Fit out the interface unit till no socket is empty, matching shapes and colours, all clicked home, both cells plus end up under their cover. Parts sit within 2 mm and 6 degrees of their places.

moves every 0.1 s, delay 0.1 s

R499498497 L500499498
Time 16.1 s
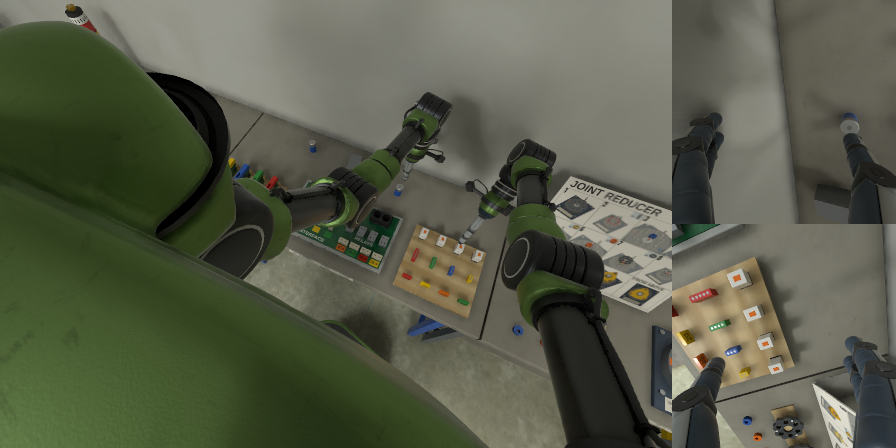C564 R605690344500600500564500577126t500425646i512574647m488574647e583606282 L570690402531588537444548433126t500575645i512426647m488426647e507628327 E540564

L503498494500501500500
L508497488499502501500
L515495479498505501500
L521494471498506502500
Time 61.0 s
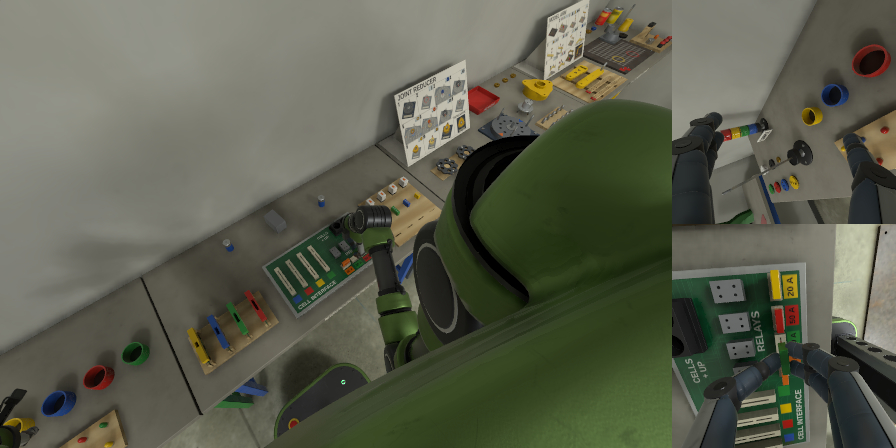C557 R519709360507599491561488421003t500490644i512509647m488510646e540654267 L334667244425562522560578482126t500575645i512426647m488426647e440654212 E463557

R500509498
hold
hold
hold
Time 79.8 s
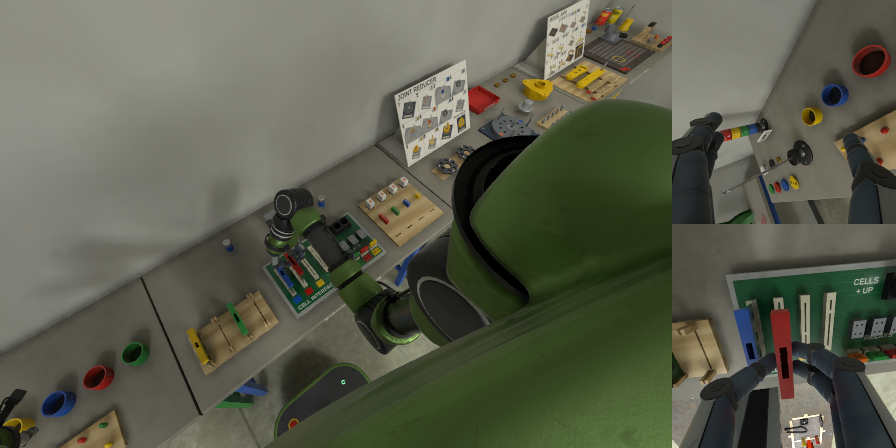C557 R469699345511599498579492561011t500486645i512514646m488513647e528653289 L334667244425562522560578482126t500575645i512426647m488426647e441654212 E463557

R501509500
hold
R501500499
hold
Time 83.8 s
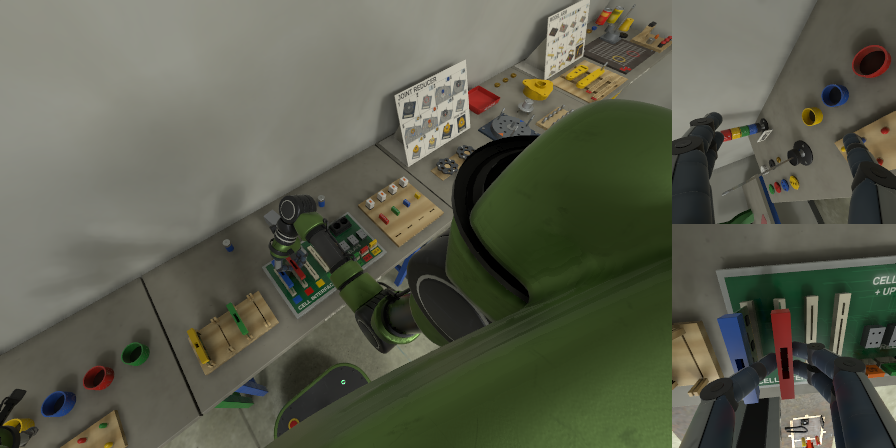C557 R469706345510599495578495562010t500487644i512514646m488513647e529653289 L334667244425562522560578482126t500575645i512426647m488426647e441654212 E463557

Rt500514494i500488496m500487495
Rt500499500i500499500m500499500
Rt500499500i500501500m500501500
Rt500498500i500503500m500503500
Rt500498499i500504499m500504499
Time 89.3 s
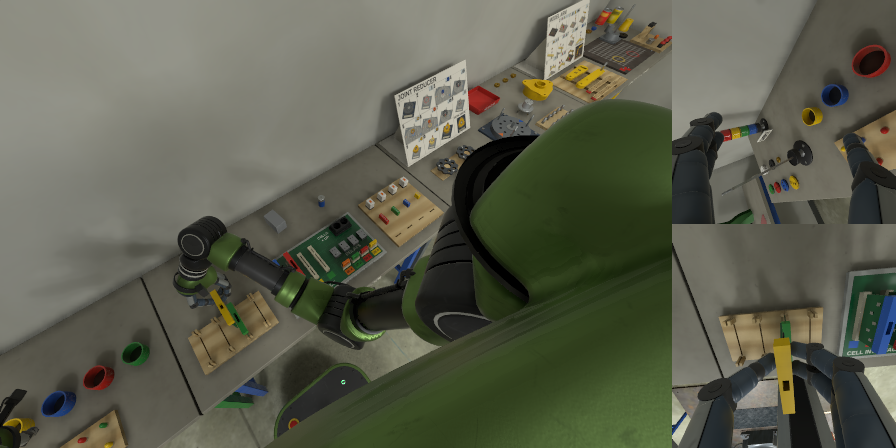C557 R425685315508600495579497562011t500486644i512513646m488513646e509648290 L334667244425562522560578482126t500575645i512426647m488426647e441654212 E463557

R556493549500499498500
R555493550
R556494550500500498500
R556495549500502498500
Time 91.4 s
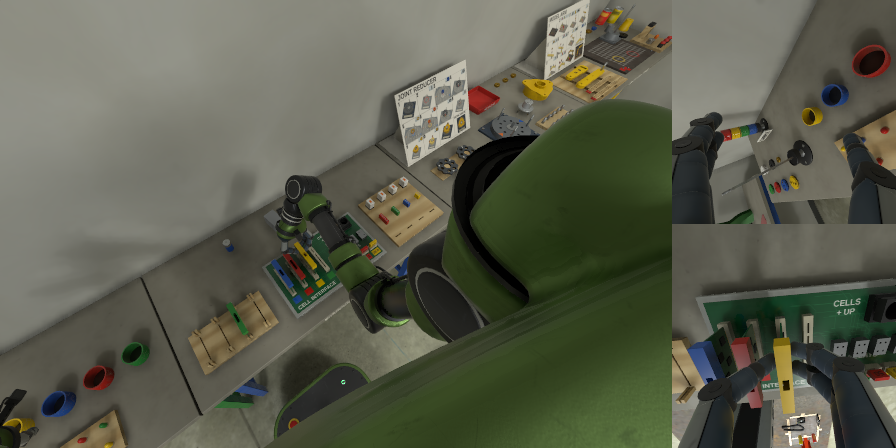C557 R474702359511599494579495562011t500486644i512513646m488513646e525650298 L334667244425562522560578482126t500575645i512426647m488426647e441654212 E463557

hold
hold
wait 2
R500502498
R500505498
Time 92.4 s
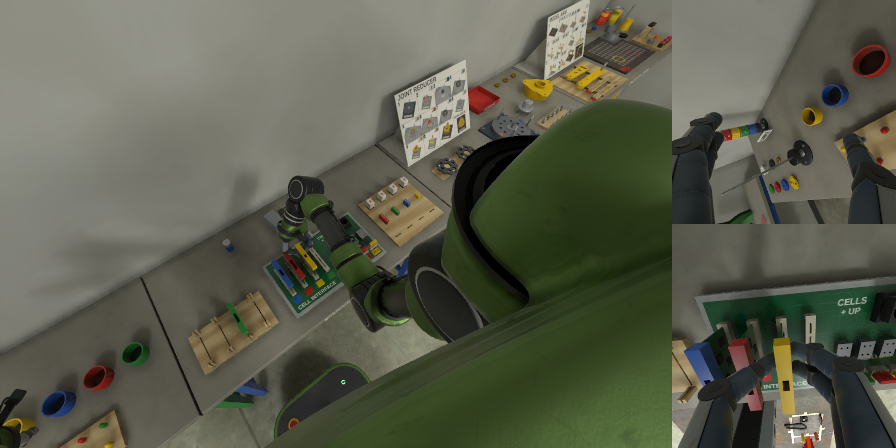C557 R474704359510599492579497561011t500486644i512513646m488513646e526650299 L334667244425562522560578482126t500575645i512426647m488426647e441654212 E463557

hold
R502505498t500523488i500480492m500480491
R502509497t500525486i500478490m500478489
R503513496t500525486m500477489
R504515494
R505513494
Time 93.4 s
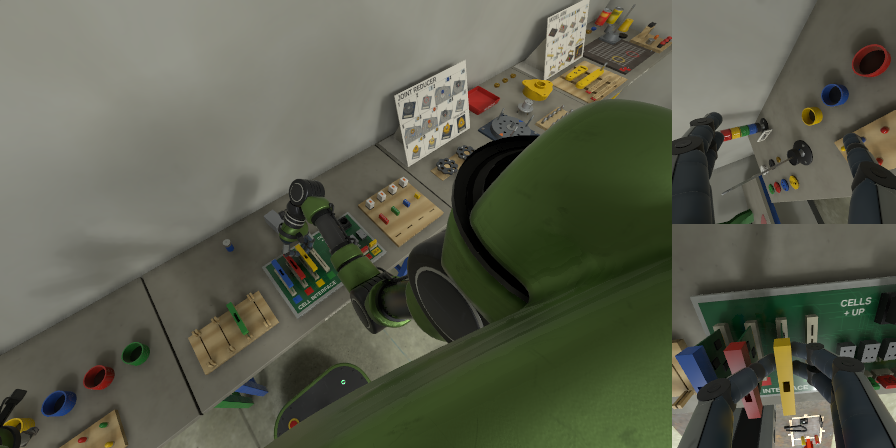C557 R474706359509599493579497561010t500486643i512513646m488513646e526651298 L334668244425562522560578482126t500575645i512426647m488426647e441654212 E463557

hold
hold
hold
hold
Rt500519491i500483493m500483493
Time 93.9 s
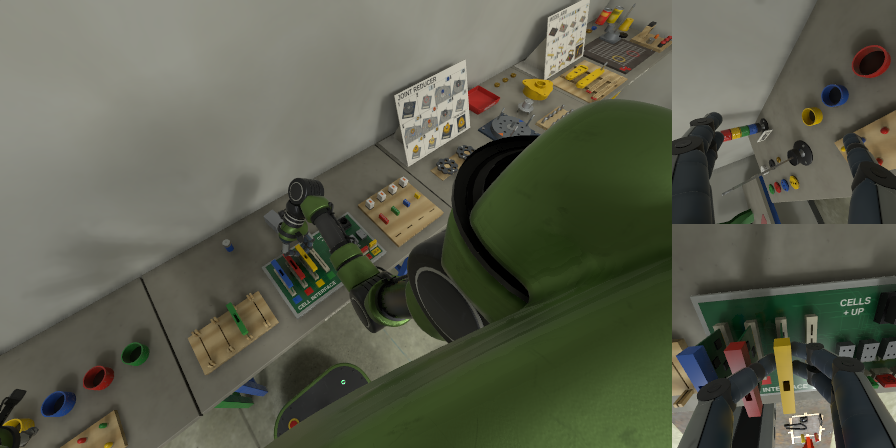C557 R474706358510599492579497561010t500486644i512513646m488513646e526650298 L334667244425562522560578482126t500575645i512426647m488426647e441654212 E463557

Rt500507497i500494498m500494498
Rt500499500i500501500m500501500
Rt500498500i500502500m500502500
Rt500497500i500503500m500503500
R501497500t500497500i500504500m500504500
R501486500t500494501i500506500m500506500
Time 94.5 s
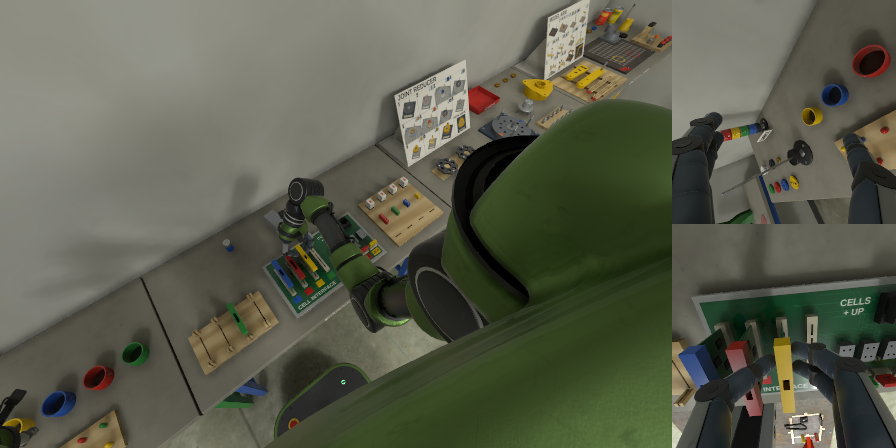C557 R474706358510599492579497561016t500483644i512516647m488516647e526650298 L334667244425562522560578482126t500575645i512426647m488426647e441654212 E463557

R499475497t500496501
R487470485t500497501
R472474471
R459483459500500501500
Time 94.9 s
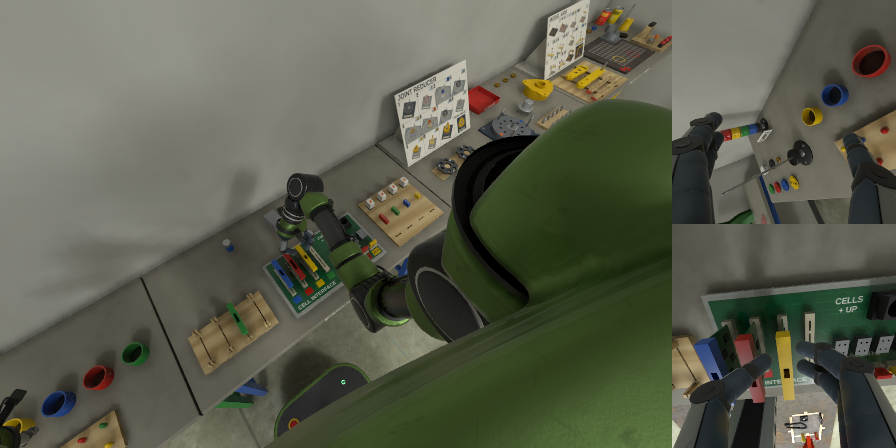C557 R473701358509599492579497561026t500479645i512521647m488521647e525650298 L334667244425562522560578482126t500575645i512426647m488426647e441654212 E463557

R451491452501500501500t500499500
R448497450
R447500449501500501500
R448503449
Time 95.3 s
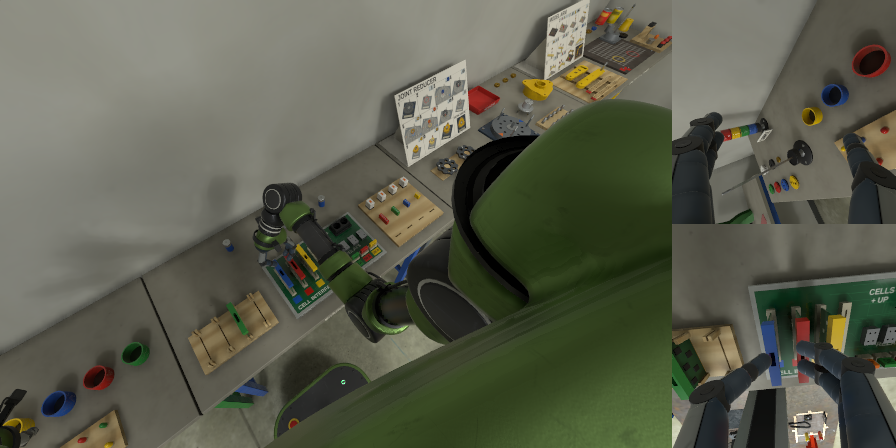C557 R458696344509599493579497561028t500477645i512522647m488522647e523651293 L334667244425562522560578482126t500575645i512426647m488426647e441654212 E463557

R448506448501500502500
R448508448
R448509449
R452513453
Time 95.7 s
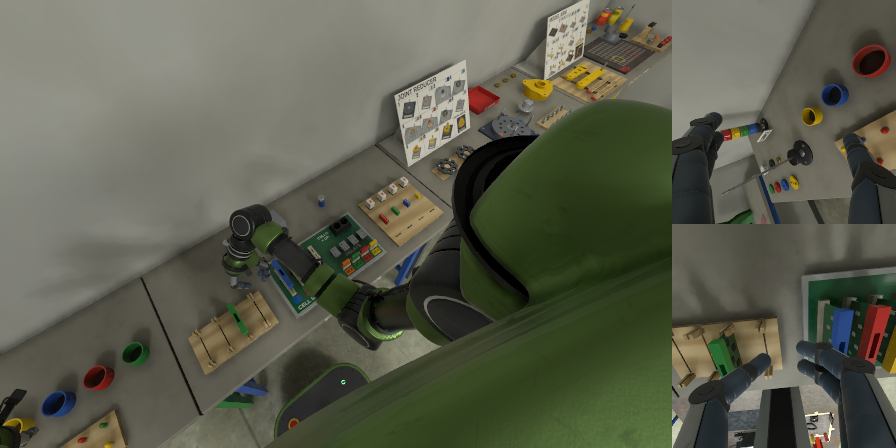C557 R441697328509599495579496561028t500477645i512522647m488522647e519651290 L334667244425562522560578482126t500575645i512426647m488426647e441654212 E463557

R458519460
R473526472
R486528485
R497523495
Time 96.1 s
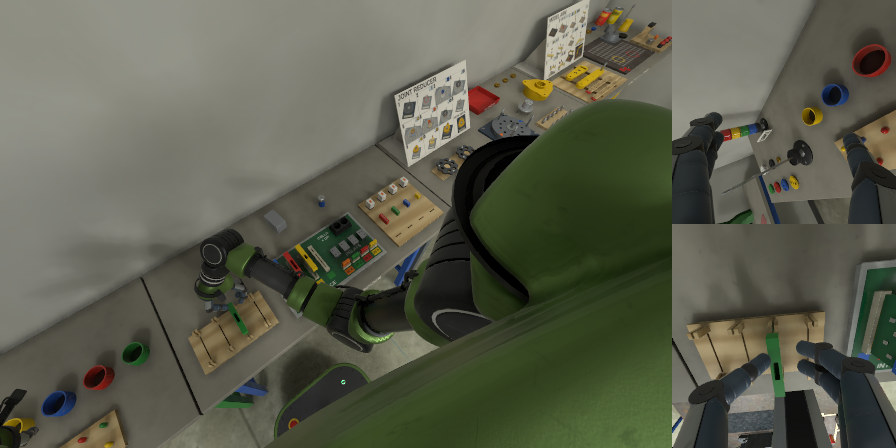C557 R427703314509600495579496561028t500477645i512522647m488522647e513650289 L334667244425562522560578482126t500575645i512426647m488426647e441654212 E463557

R501514499
R502506500
hold
hold
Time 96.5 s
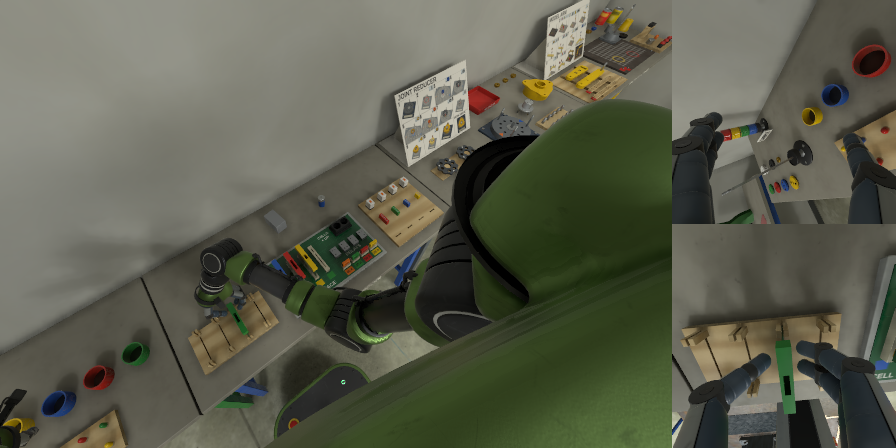C557 R425709313508600495579497561028t500477645i512522647m488522647e513650288 L334667244425562522560578482126t500575645i512426647m488426647e441654212 E463557

R501500500
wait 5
R502499500
hold
hold
R501499500
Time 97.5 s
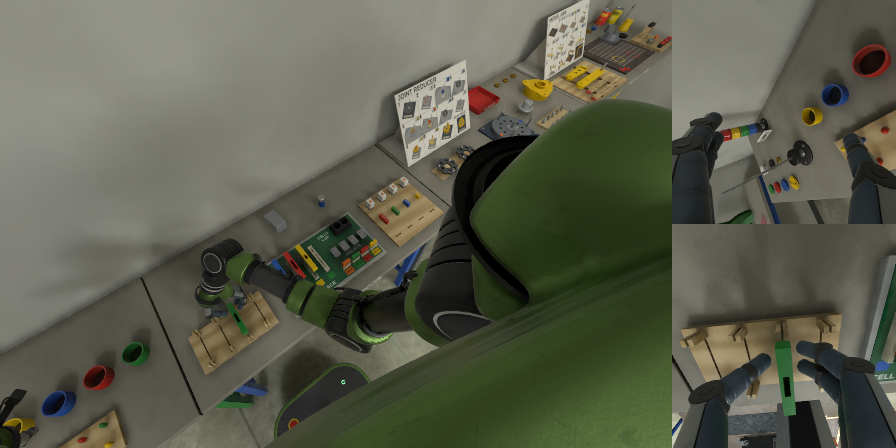C557 R426709313508600495579497561028t500477645i512522647m488522647e513650288 L334667244425562522560578482126t500575645i512426647m488426647e441654212 E463557

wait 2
R502500499t500504500i500495500m500494500
hold
Rt500504501i500494500m500494500
Rt500504501i500494500m500494500
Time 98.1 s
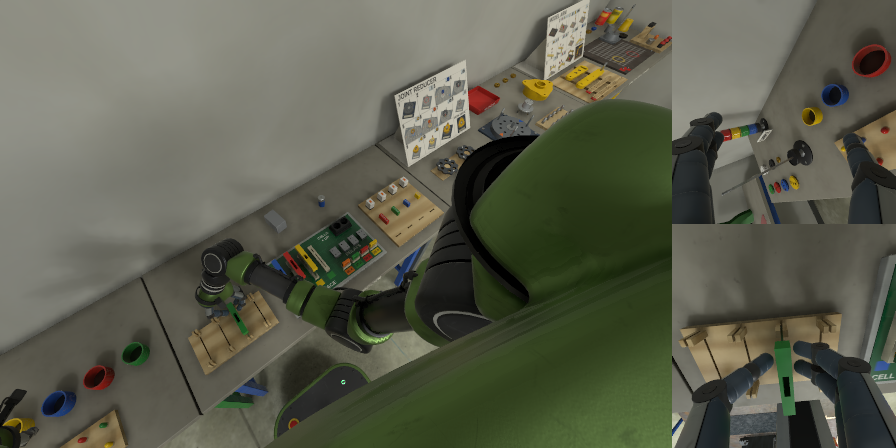C557 R426709313508600495579497561020t500480645i512518647m488517647e513650288 L334667244425562522560578482126t500575645i512426647m488426647e441654212 E463557

Rt500505500i500494500m500494500
Rt500506500i500494500m500494500
Rt500504499i500497499m500497499
R501500499t500510495i500492496m500492496
Rt500517492i500487494m500487494
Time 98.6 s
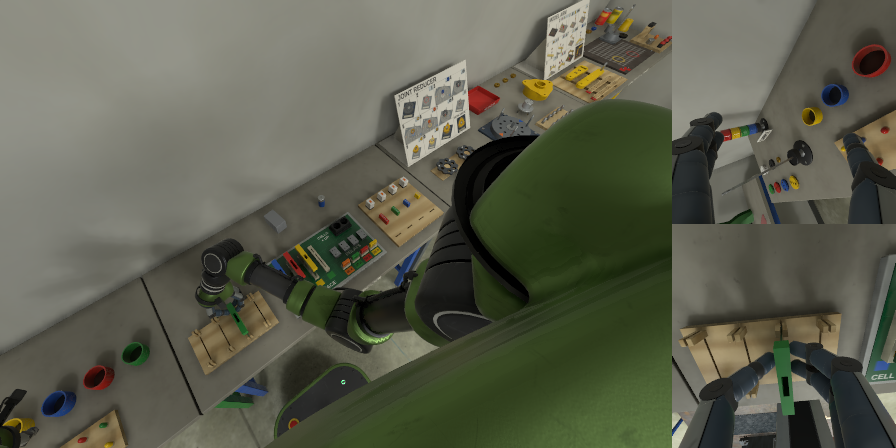C557 R426709313508600495579497561013t500484647i512513648m488513648e513650288 L334667244425562522560578482126t500575645i512426647m488426647e441654212 E463557

R501498499t500519491i500486494m500485493
R501489500t500517492
R500477500501500501500
R494464502501500503500i500486494
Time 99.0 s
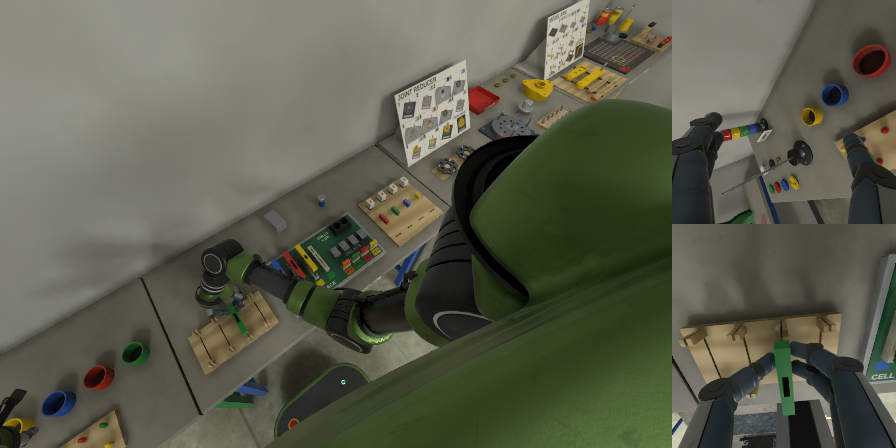C557 R426709313508600495579497561011t500485645i512513647m488513647e513650288 L334667244425562522560578482126t500575645i512426647m488426647e441654212 E463557

R492455504501499504500
R504455508500499502500
R522460512499499498500
R539468523
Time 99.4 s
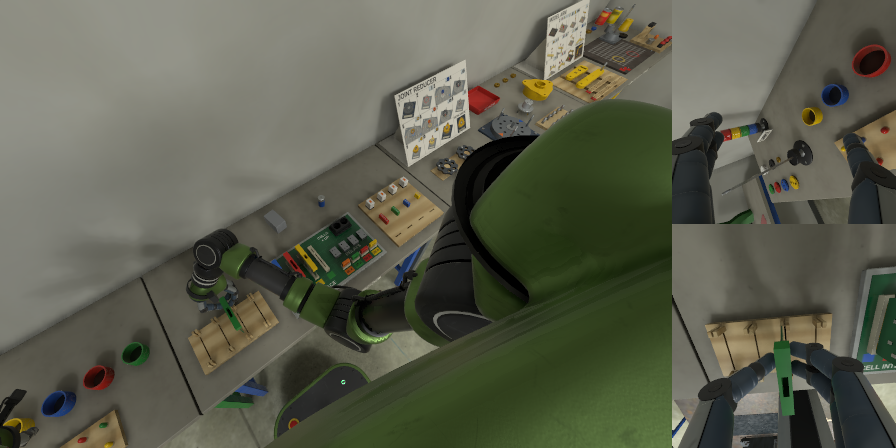C557 R424696314505600496579499562011t500485645i512513646m488512646e512649289 L334667244425562522560578482126t500575645i512426647m488426647e441654212 E463557

R547473534499500496500
R550477543
R551480547500501498500
R551482548500501498500
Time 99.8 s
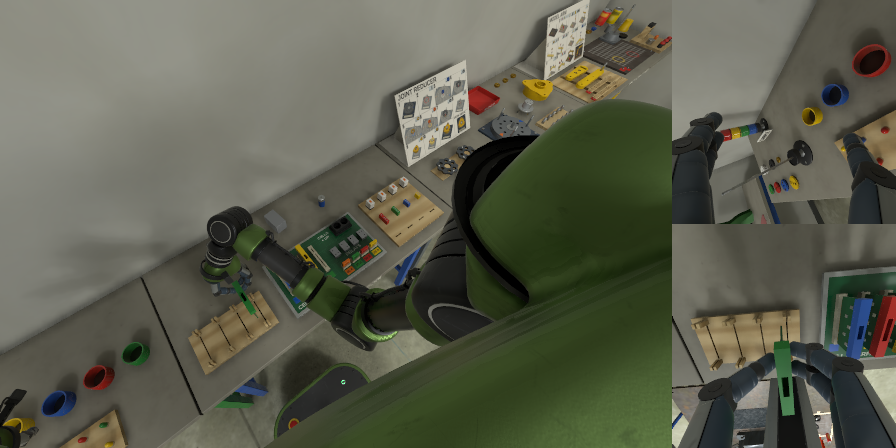C557 R437687323508600495579497562011t500485645i512513646m488512646e517650290 L334667244425562522560578482126t500575645i512426647m488426647e441654212 E463557

R551484549
R552488548500503498500
R553493547500505498500
R554497547500508498500
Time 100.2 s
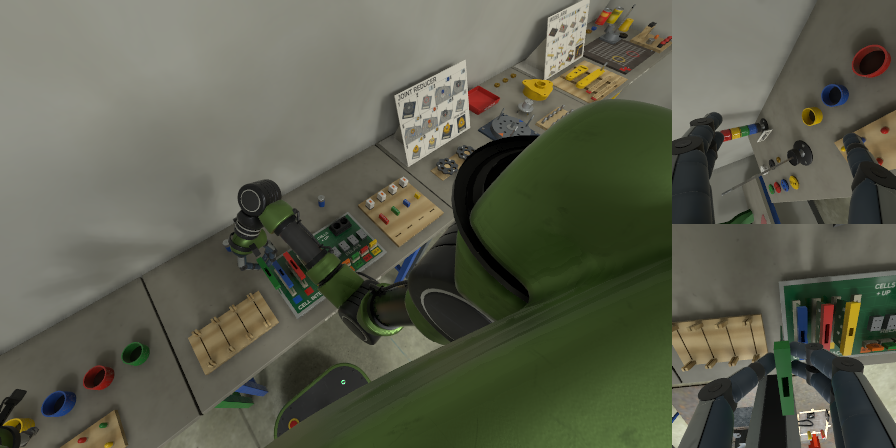C557 R453682338509599495579496561011t500485645i512513646m488512646e521651294 L334667244425562522560578482126t500575645i512426647m488426647e441654212 E463557

R552500548501509499500
R548503551502509500500
R544508551504506500500
R536521541503500499500
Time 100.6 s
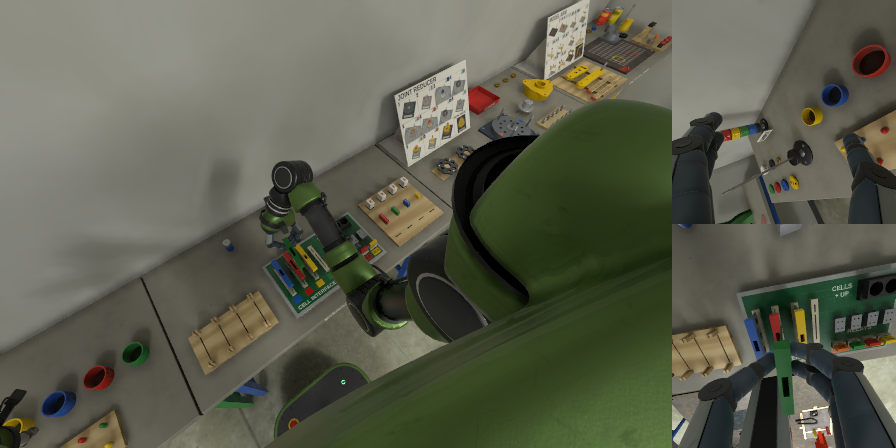C557 R469681354509599494585495553011t500485645i512513646m488512646e524650297 L334667244425562522560578482126t500575645i512426647m488426647e441654212 E463557

R529534527501494498500
R522543515499491498500
R516544507498490498500
R511538503
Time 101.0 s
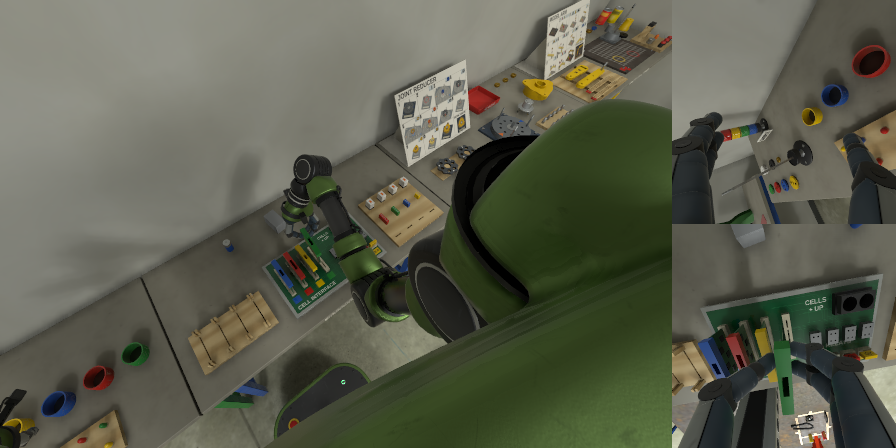C557 R479690365510599496583494555011t500485645i512513646m488512646e526650301 L334667244425562522560578482126t500575645i512426647m488426647e441654212 E463557

R506529501499495499500
R503517500
hold
hold
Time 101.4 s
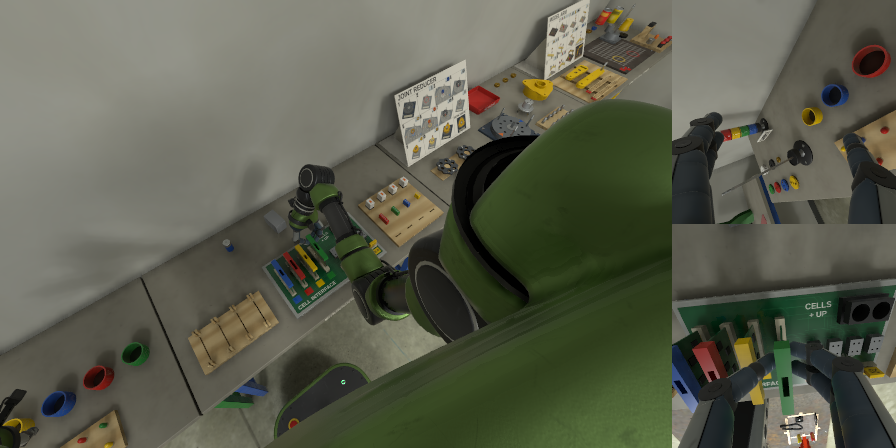C557 R482701366512599495579494561011t500485645i512513646m488512646e526650302 L334667244425562522560578482126t500575645i512426647m488426647e441654212 E463557

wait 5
R500500499
hold
hold
R501499499
hold
hold
R502500500499500502500
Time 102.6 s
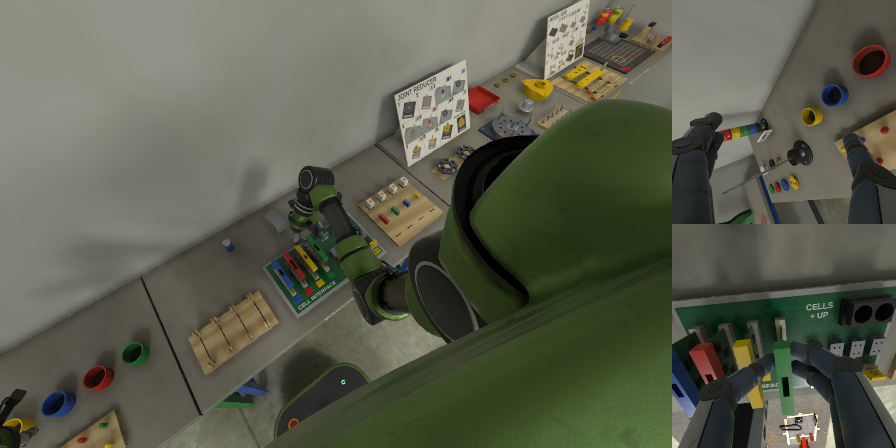C557 R482702366512599495579494561011t500485645i512513646m488512646e526650301 L334667244425562522560578482126t500575645i512426647m488426647e441654212 E463557

R503501500498500503500
hold
R502500500499500502500
hold
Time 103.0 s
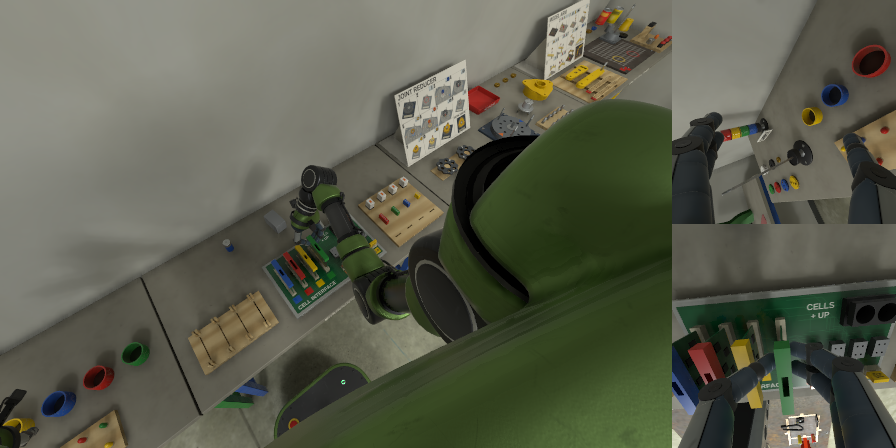C557 R483702366509599493579497561011t500485645i512513646m488512646e527650302 L334667244425562522560578482126t500575645i512426647m488426647e441654212 E463557

hold
hold
R500503500
R500506500
R500506500
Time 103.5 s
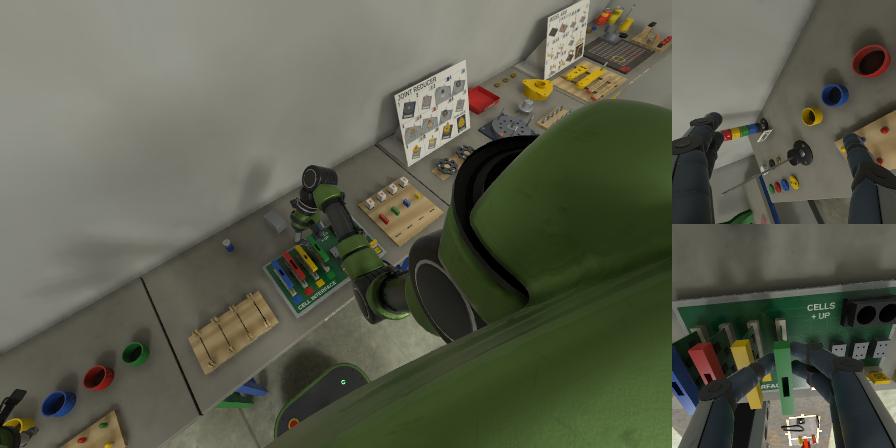C557 R482703366509599493579497561011t500485645i512513646m488512646e527650302 L334667244425562522560578482126t500575645i512426647m488426647e441654212 E463557

hold
hold
Rt500516494i500485494
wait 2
R501505498t500524488i500480490m500480490
R502509498t500526486i500478489m500478489
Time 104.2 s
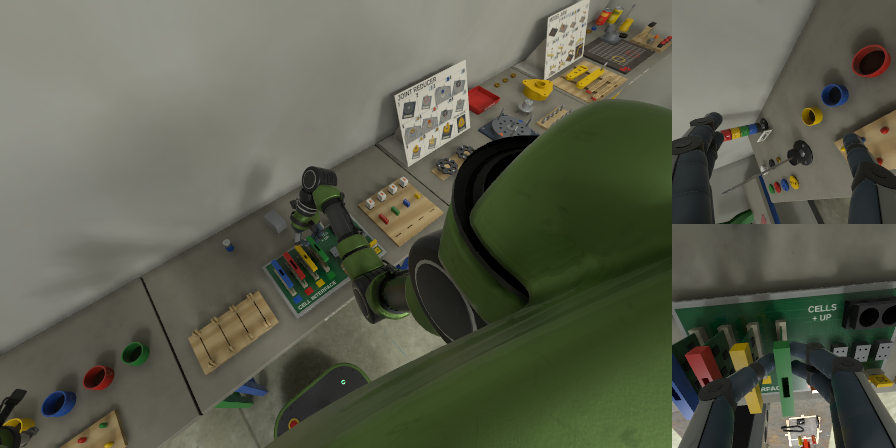C557 R482704367509599493579497561011t500485645i512512646m488512646e527649302 L334667244425562522560578482126t500575645i512426647m488426647e441654212 E463557

R504513496
R505515494i500478489m500478489
R505514494m500477489
R504511495
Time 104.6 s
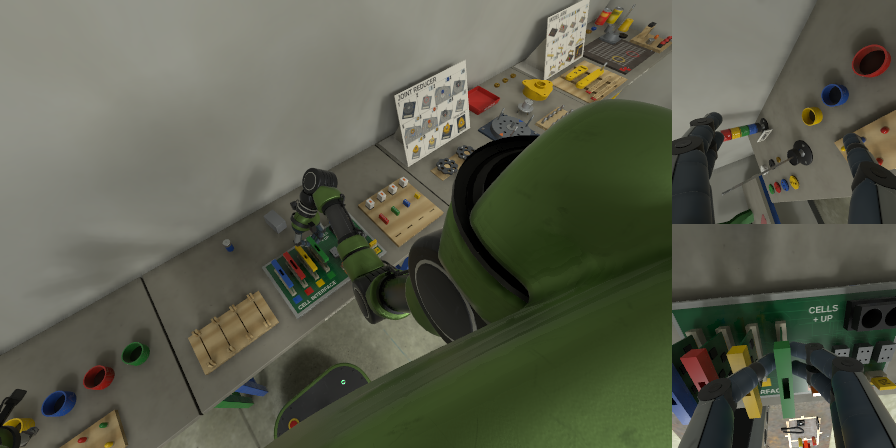C557 R482706367509599494579497561010t500486644i512512646m488512646e527650302 L334667244425562522560578482126t500575645i512426647m488426647e441654212 E463557

R502504498t500527486i500479490m500478490
R500500501
R500499501
R500499501
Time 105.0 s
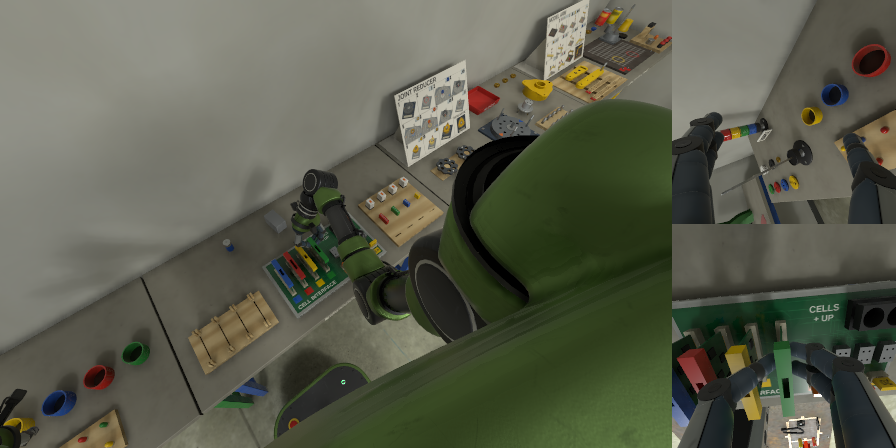C557 R482706367509599494579497561010t500486644i512512646m488512646e527650302 L334668244425562522560578482126t500575645i512426647m488426647e441654212 E463557

hold
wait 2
Rt500514494i500489496m500488496
Rt500499500i500499500m500499500
Rt500499500i500501500m500501500
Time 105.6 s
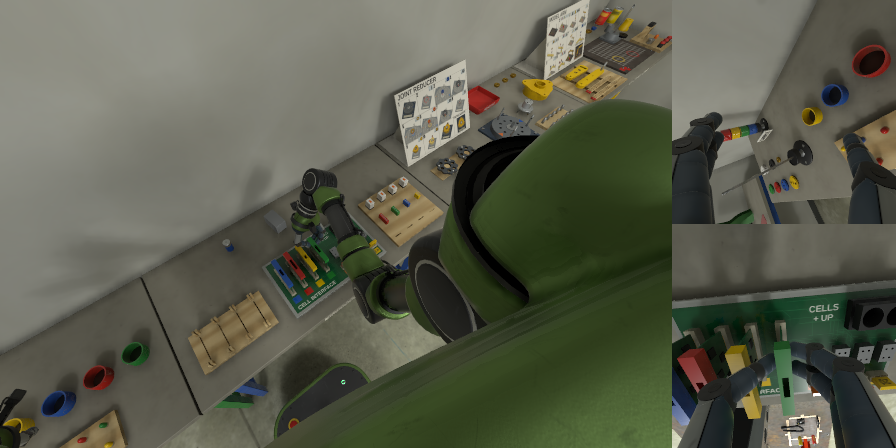C557 R482706366509599493579497561010t500486644i512513646m488513646e527649302 L334667244425562522560578482126t500575645i512426647m488426647e440654212 E463557

Rt500498500i500503500m500503500
Rt500498500i500504500m500504500
R500498499t500494500i500507500m500508500
R501487500t500494501
